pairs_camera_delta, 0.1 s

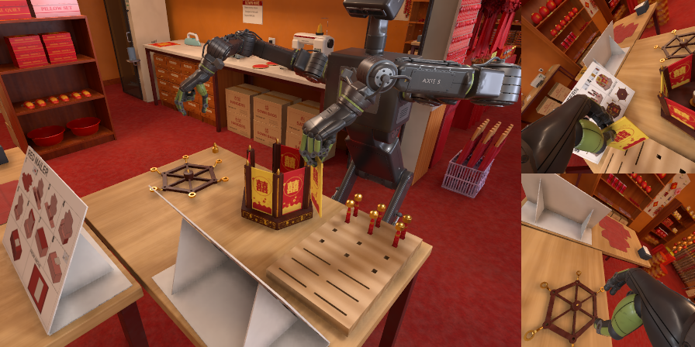R -235 -223 1150, 0 87 49, -96 14 -24, 52, tips 15 13 124, 24 81 126, 6 80 125, -10 40 66, -21 39 59. L 131 -33 764, 0 86 51, 98 -9 16, 0, tips 16 -40 123, 22 -54 125, 4 -55 124, -10 -40 66, -22 -39 60. Base. Camera 626, 0 -87 -50

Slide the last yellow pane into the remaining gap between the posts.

R: position x=+0 y=+0 z=+0 thumb thumb_x=+0 thumb_y=+0 thumb_z=+0 middle middle_x=+0 middle_y=+0 middle_z=+0 ring ring_x=+0 ring_y=+0 ring_z=+0 little little_x=+0 little_y=+0 little_z=+0 | L: position x=-20 y=-52 z=+26 rotation rx=+0.6 ry=+9.5 rz=+5.5 thumb thumb_x=+1 thumb_y=-20 thumb_z=-9 index index_x=-2 index_y=+11 index_z=-5 middle middle_x=+0 middle_y=+6 middle_z=-3 ring ring_x=+0 ring_y=+0 ring_z=-1 little little_x=+0 little_y=+0 little_z=+0 | base forward=+0 left=+0 turn_left=+0.0
